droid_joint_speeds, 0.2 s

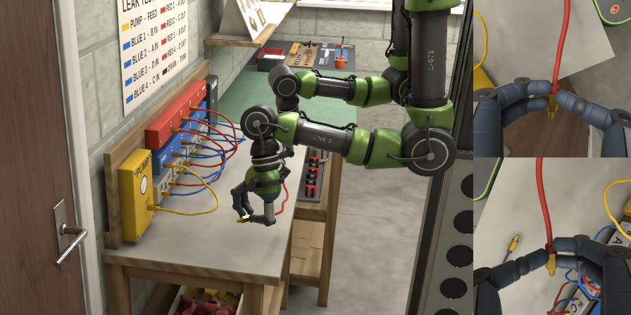R joints -22 -14 113 -6 -113 -16, 380 -98 992, 36 23 -90, 71 56 42, 4, tips 0 -12 126, 12 9 130, -12 10 130. L joints 1 -16 115 -15 -113 -40, 374 229 991, 31 -17 -94, -75 56 -35, 5, tips 0 12 128, 12 -9 130, -12 -11 131. Torso joints 836. Base. Camera 188 1301 1614, 18 -90 -40, -98 -21 2

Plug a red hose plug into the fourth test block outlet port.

[-0.03, 0.01, -0.01, 0.00, -0.01, 0.03, 1.00, 0.000, 0.000, 0.000, 0.000, 0.000, 0.000, 0.000, 0.000, 0.000, 0.03, 0.00, -0.01, 0.00, 0.01, -0.03, 1.00, 0.000, 0.000, 0.000, 0.000, 0.000, 0.000, 0.000, 0.000, 0.000, 0.000, 0.000, -0.221, 0.01]
